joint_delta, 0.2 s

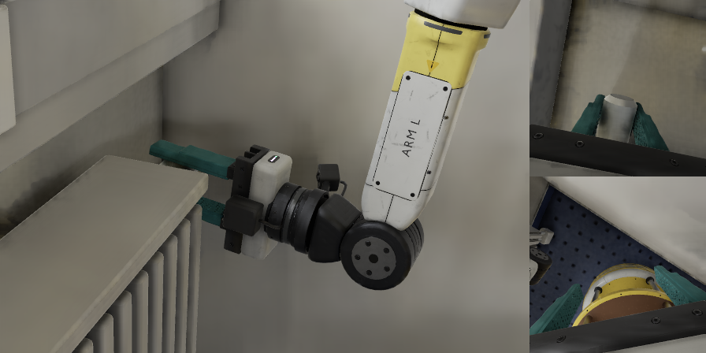R joints -27 55 -11 128 1 1 20, 433 -22 699, 0 0 -100, 0 -100 0, 110. L joints 1 113 -19 66 44 -88 -85, 680 348 576, 79 60 7, 5 5 -100, 42. Camera -34 645 937, 78 -47 -42, -49 -87 7

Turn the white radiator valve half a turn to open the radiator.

L502503497495498498500528
